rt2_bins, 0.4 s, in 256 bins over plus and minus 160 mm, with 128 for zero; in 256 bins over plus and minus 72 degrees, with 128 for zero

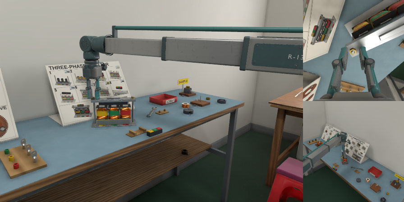R 943 286 139, 0 0 -100, -88 -47 0, 25. Base. Camera 43 772 384, 70 -66 -26, -68 -73 1

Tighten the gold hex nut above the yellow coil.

0 128 128 128 128 128 128 255 128 128 128
